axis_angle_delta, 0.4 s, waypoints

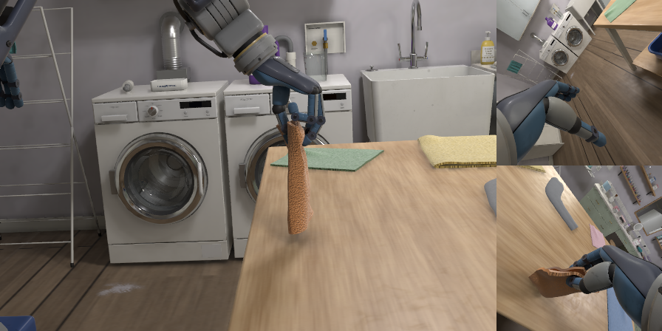R 627 -475 151, -1 0 -100, -6 -100 0, 5, tips 12 28 105, 20 46 106, 5 46 106, -8 34 54. L 641 -41 215, 0 0 -100, -100 0 0, 81, tips 13 10 103, 18 -89 104, 3 -89 105, -11 -90 102. Camera -290 -481 318, 97 9 -22, 7 -100 -6

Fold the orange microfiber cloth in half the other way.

right position: 0.0 -0.8 -0.2; rotation: 1.00 -0.05 -0.01 15.0; gripper: 0.2; thumb: 0.0 0.2 -0.1; index: 0.0 -0.1 0.0; middle: 0.0 -0.1 0.0; ring: 0.0 0.0 -0.1
left position: 0.0 0.0 0.0
